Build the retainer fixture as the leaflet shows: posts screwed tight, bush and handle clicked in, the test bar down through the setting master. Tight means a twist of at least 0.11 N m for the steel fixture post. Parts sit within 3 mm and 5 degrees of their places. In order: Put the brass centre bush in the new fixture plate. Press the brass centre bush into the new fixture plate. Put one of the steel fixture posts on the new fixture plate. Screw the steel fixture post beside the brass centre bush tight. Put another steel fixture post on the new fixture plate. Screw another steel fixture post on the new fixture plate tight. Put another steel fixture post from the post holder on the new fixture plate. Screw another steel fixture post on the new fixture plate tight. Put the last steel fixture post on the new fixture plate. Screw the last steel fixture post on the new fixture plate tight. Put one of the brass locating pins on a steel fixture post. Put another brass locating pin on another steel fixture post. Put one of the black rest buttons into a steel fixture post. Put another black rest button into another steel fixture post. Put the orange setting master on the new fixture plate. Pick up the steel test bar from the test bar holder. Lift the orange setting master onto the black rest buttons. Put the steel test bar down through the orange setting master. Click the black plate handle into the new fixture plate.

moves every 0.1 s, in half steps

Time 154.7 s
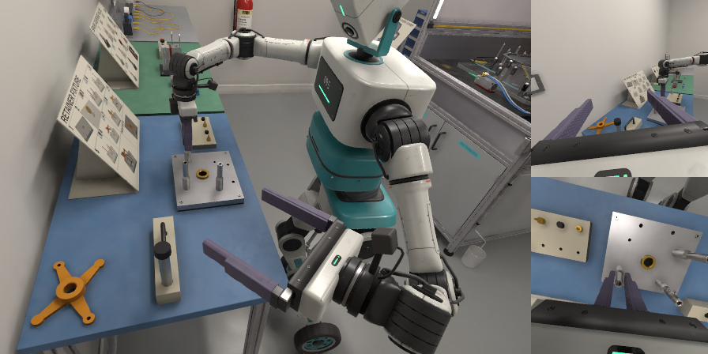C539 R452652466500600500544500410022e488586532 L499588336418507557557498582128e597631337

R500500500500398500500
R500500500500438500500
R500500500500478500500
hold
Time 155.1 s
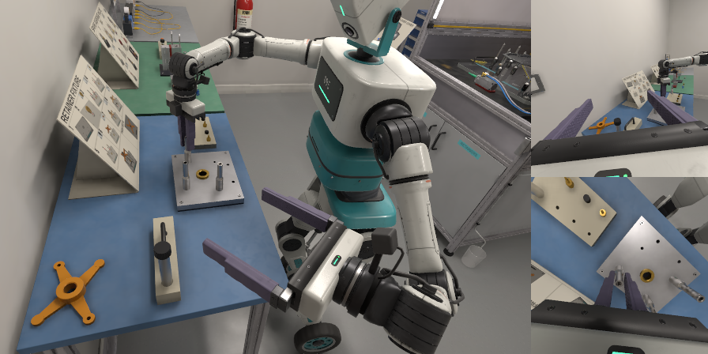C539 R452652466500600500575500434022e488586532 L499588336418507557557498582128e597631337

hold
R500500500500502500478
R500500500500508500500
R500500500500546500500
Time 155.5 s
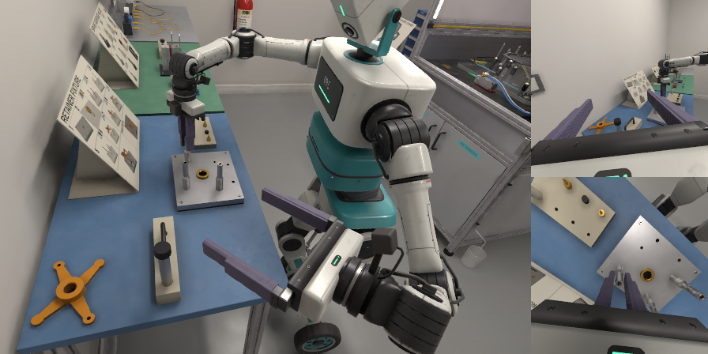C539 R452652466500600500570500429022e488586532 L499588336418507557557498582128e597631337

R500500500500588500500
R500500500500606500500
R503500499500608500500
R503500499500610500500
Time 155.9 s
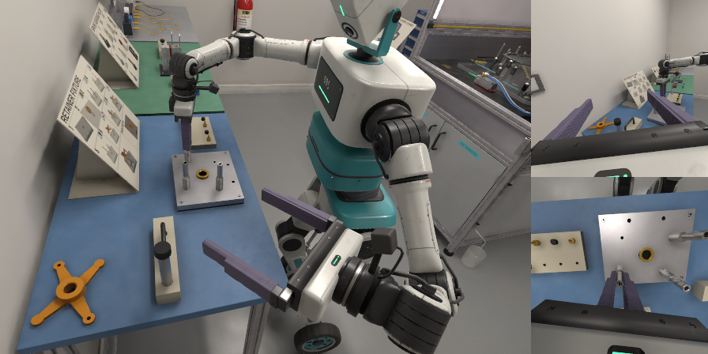C539 R452652466500600500499500400015e488587532 L499588336418507557557498582128e597631337

R503500499500610500500
R501500498500610500500
R501500498500610500500
R501500498500608500500
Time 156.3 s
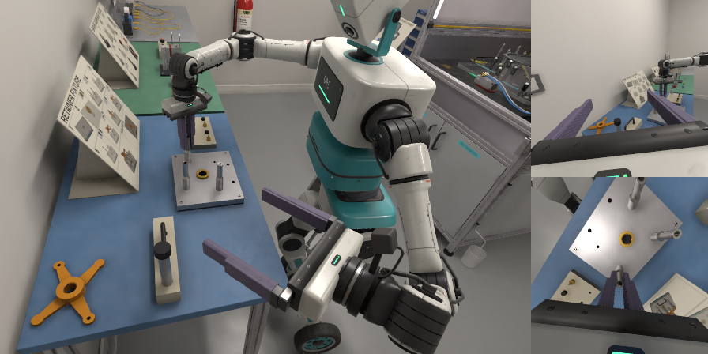C539 R452652466500600500425500434016e488588532 L499588336418507557557498582128e597631337

R501500498500608500500
R501500498500610500500
R501500498500610500500
R501500498499610502500e501500503
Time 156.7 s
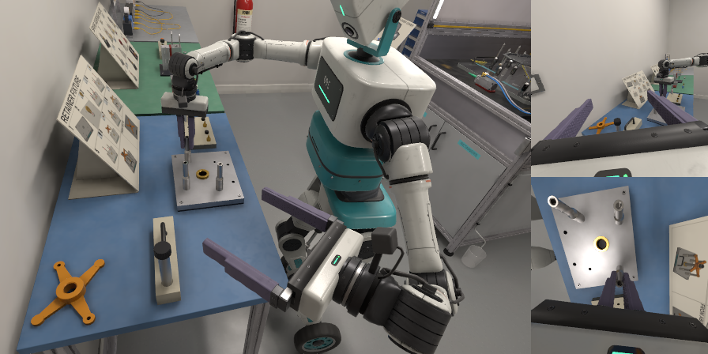C539 R452652467500600500401500510016e488589532 L499588336418507557557498582128e597631337

R501500498499610502500
R501500498500608500500
R501500498500608500500
R501500498499610502500
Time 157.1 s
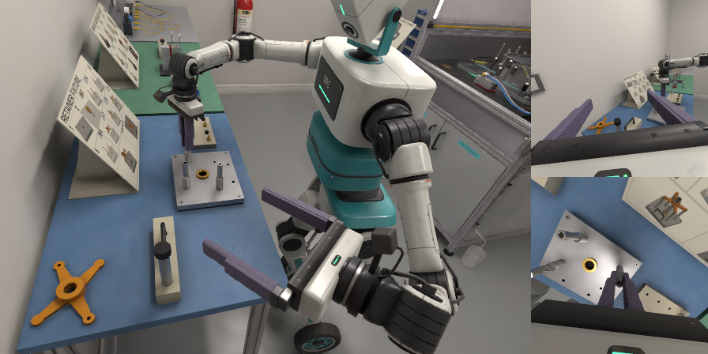C539 R452652466500600500440500580016e488589532 L499588336418507557557498582128e597631337

R501500498499610502500
R501500498500610500500
R501500498500610500500
R501500498499610502500
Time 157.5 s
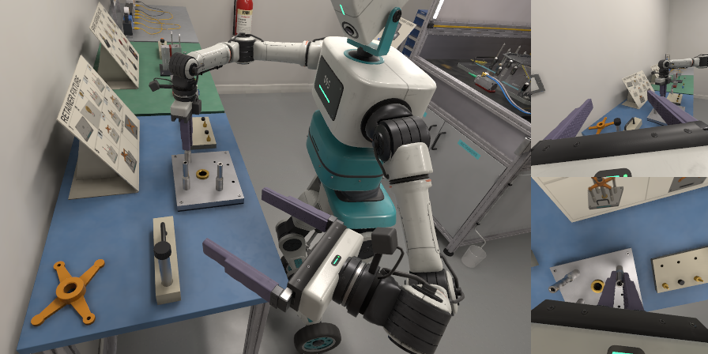C539 R452652466500600500519500598016e489591532 L499588336418507557557498582128e597631337

R501500498500608500500
R501500498500610500500
R500500500500612500500
R500500500500612500500
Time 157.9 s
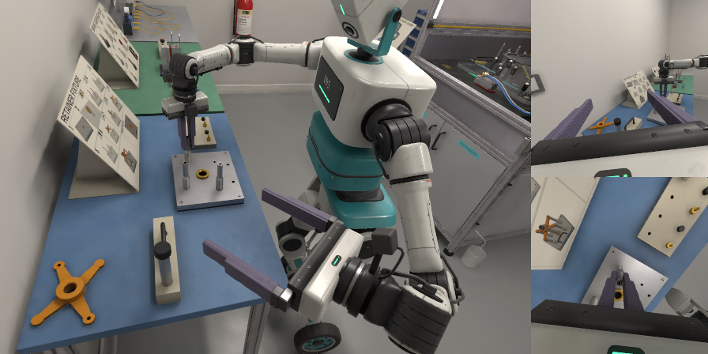C539 R452652466500600500584500554015e489592531 L499588336418507557557498582128e597631337

R499500502500612500500e500502500
R499500502500612500500
R501500503500604500500
R501500503500566500500
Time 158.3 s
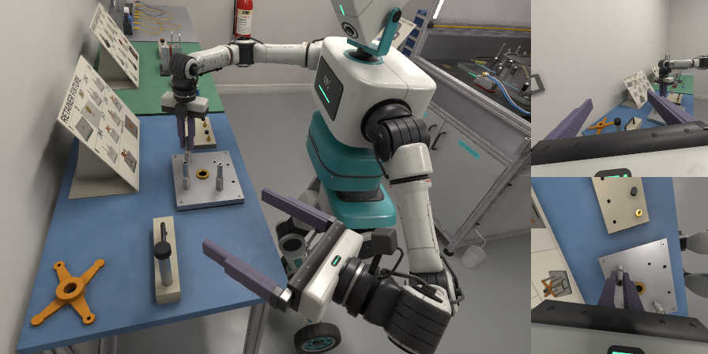C539 R452652466500600500598500481015e489593531 L499588336418507557557498582128e597631337

R502500501500526500500
hold
hold
R502500501500500500510
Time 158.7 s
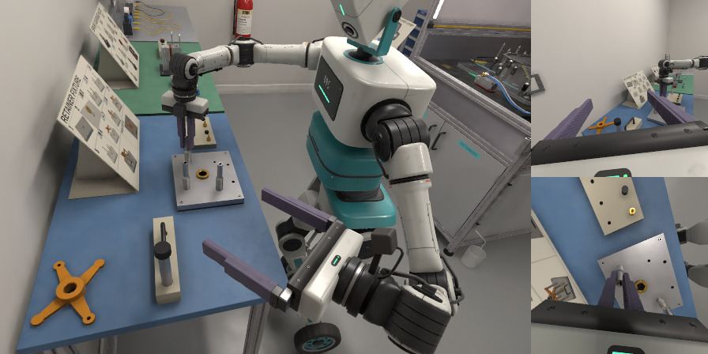C539 R452652466500600500597500476015e489593531 L499588336418507557557498582128e597631337

R502500501500494500507
R502500501500460500500
R502500501502420501500
R502500501502402501500
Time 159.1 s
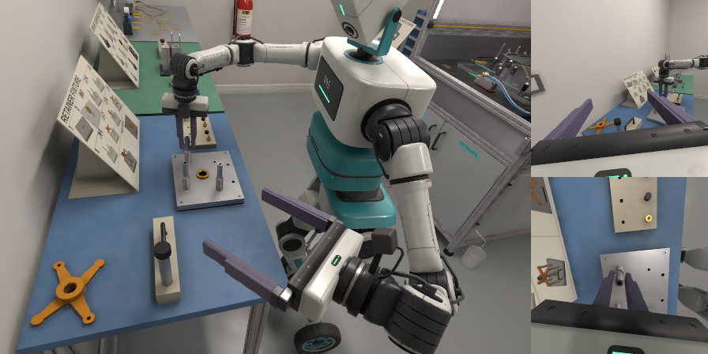C539 R452652466500600500599500515023e489593531 L499588336418507557557498582128e597631337

R500500500500400500500
R499500502500402500500
R497500501500402500500
R500500500500400500500
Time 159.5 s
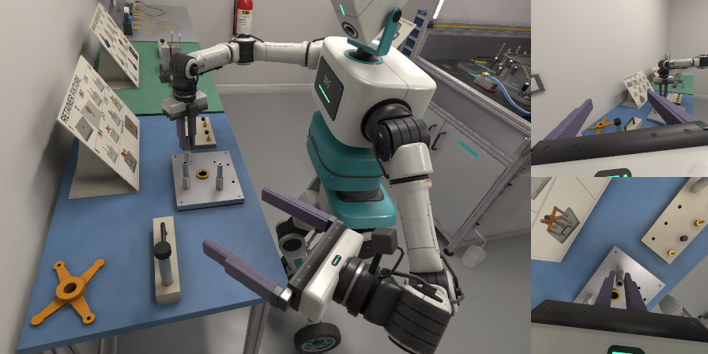C539 R452652466500600500562500578022e489591532 L499588336418507557557498582128e597631337

R501500498500408500500
R500500500500442500500
hold
hold
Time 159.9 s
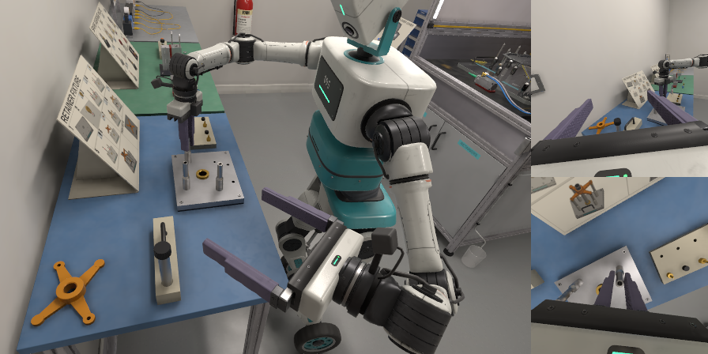C539 R452652466500600500532500595022e489591532 L499588336418507557557498582128e597631337

hold
R500500500500500500478
hold
hold
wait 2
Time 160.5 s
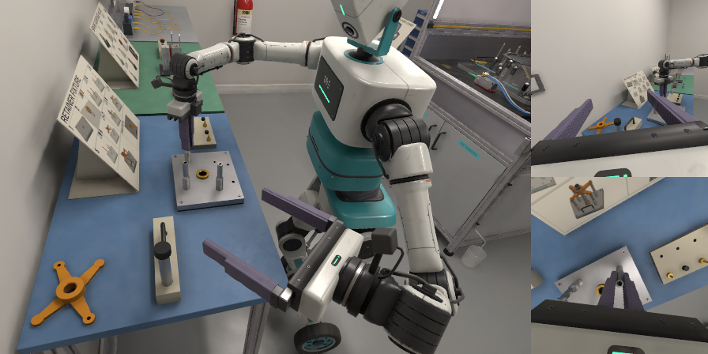C539 R452652466500600500531500595016e489591532 L499588336418507557557498582128e597631337

hold
R501500498500524500500
R501500498500562500500
R500500500500590500500
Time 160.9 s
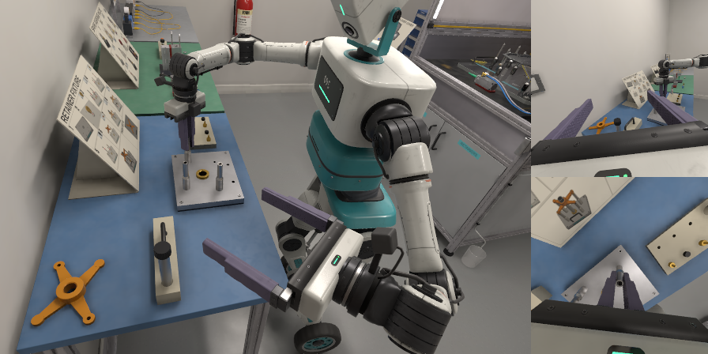C539 R452652466500600500558500581016e489591532 L499588336418507557557498582128e597631337

R500500500500600500500
R500500500500600500500
R500500500500600500500
R499500502500602500500
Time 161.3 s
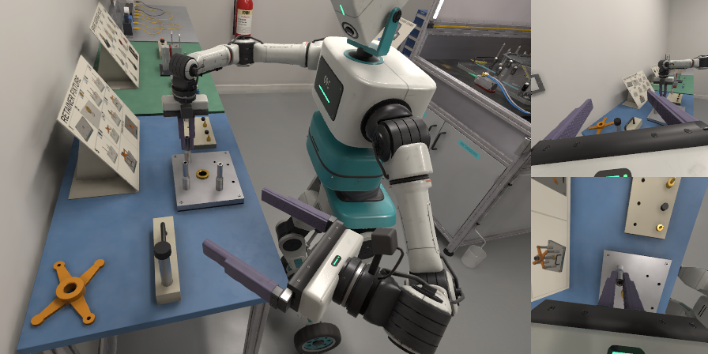C539 R452652466500600500598500521016e489592531 L499588336418507557557498582128e597631337

R499500502500602500500
R500500504499580502500
R501500503500540500500
hold
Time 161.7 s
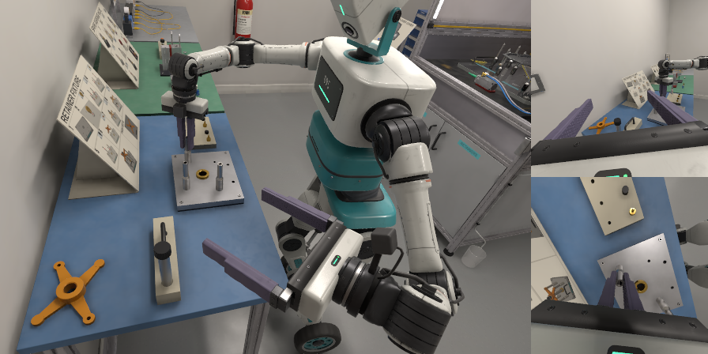C539 R452652466500600500597500476016e489594531 L499588336418507557557498582128e597631337

R502500501500502500500
hold
R502500501500500500519
hold
hold
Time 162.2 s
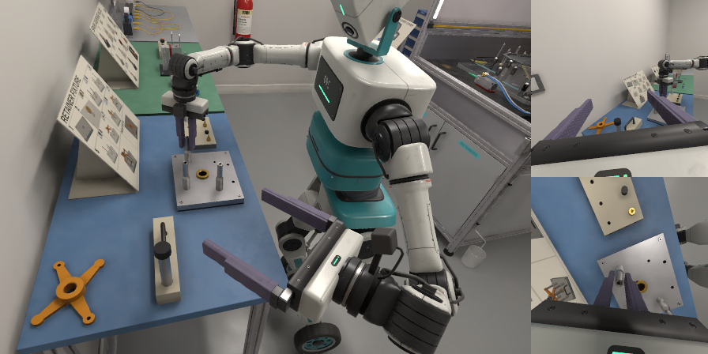C539 R452652466500600500597500475033e489594531 L499588336418507557557498582128e597631337

hold
hold
hold
R500488500500494500500
R500468500500484500500
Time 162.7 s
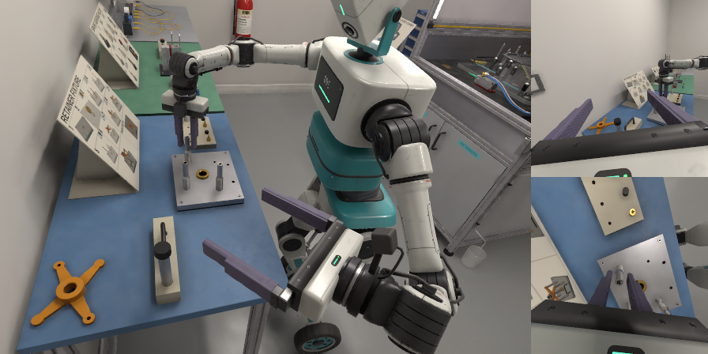C539 R452651466500600500598500479034e489593531 L499588336418507557557498582128e597631337

R499450502500474500500
R500442504500466500500
R499442508500464500500
R498448514500464500500
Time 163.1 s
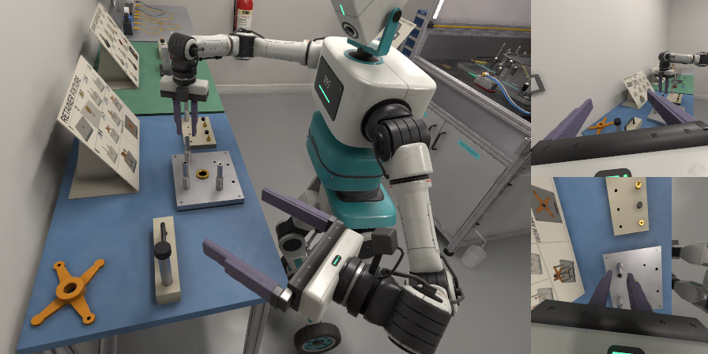C539 R452638467500600500600500504034e488587531 L499588336418507557557498582128e597631337

R496458524500464500500e502468516
R491470535500464500500e505464528
R489480545500464500500e511472535
R488490556500464500500e512486538
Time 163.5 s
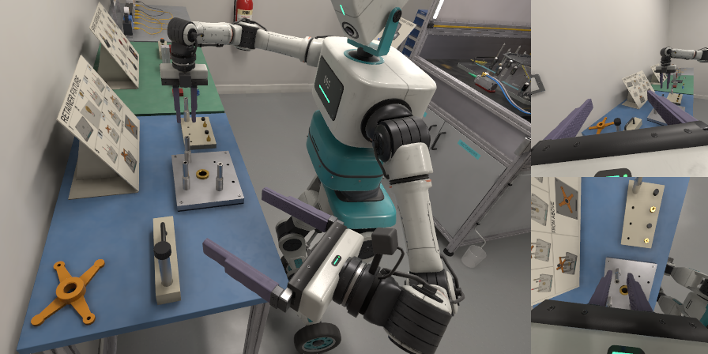C539 R450632476500600500595501531034e489581537 L499588336418507557557498582128e597631337

R486494562500464500500
R487498564500464500500
R487498564502464501500
R485500563502464501500
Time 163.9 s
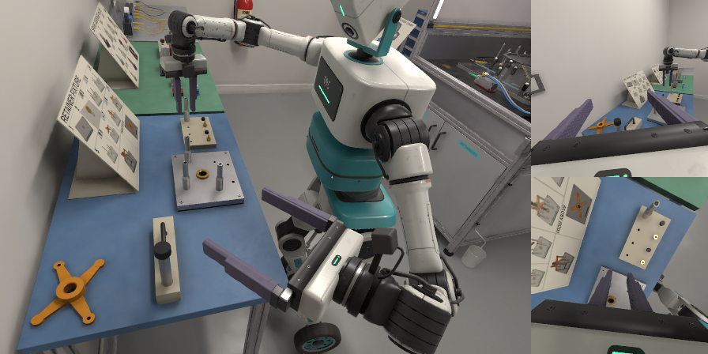C539 R447632490499600500583501556034e493580546 L499588336418507557557498582128e597631337

R484498565500464500500
R486498566501464498500
R486498566503464499500
R485498563502464501500
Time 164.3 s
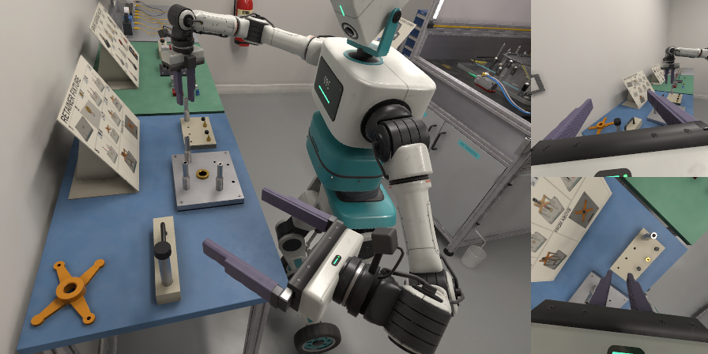C539 R443631504500600500565500576034e497580553 L499588336418507557557498582128e597631337

R485500563500464500500
R485498563500464500500
R486498566500464500500
R484498565500464500500
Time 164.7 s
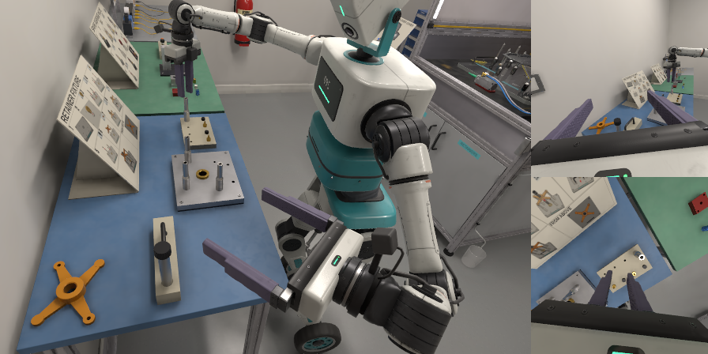C539 R440631519500600500542500591034e501580559 L499588336418507557557498582128e597631337

R486502562500462500500
R488506558501462503500
R489514550501464503500
R490524542500464500500
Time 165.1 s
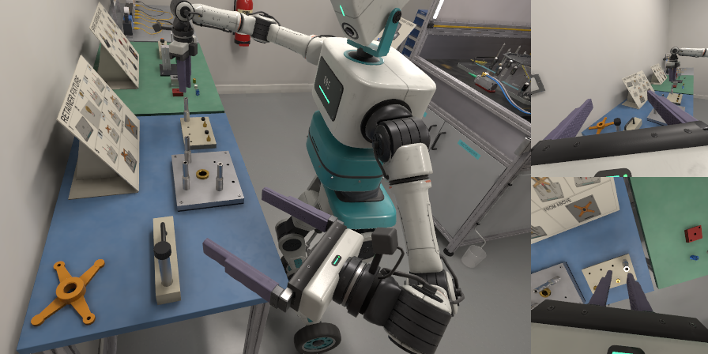C539 R438633530499600500515501599034e504581563 L499588336418507557557498582128e597631337

R493536530500464500500
R496546520502464501500
R498554510502464501500
R498560504500464500500
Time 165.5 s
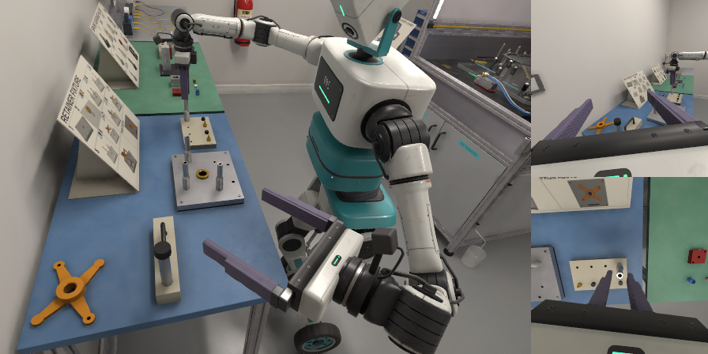C539 R437644534500600500487500599034e505584565 L499588336418507557557498582128e597631337

R497560501500468500500
R498550499500474500500
R501532498500482500500
R500514500
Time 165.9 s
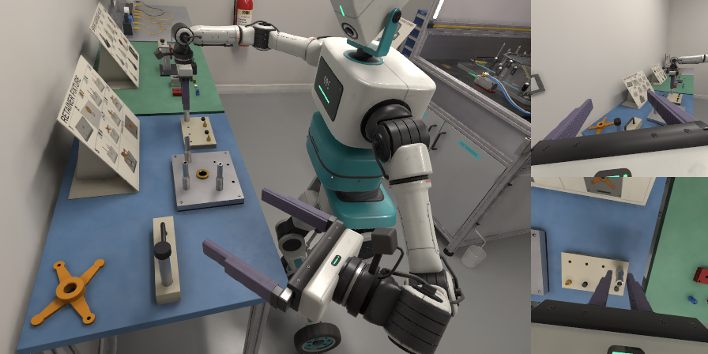C539 R437653534500600500470500595034e505588565 L499588336418507557557498582128e597631337

R500502500499498502500
hold
R500500500
hold
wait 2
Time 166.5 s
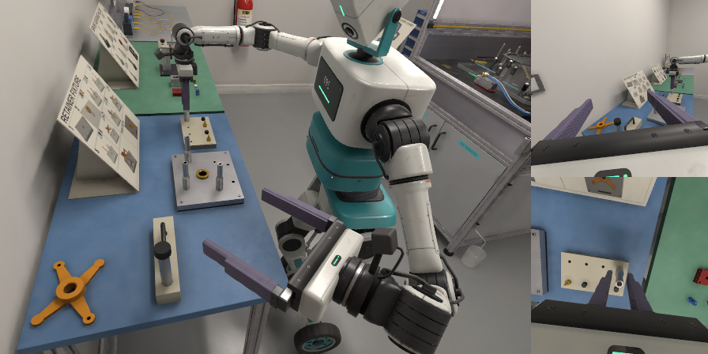C539 R436653534499600500470500595034e506588565 L499588336418507557557498582128e597631337

R500500500501500498466
R502500501
hold
R500500500502500501500
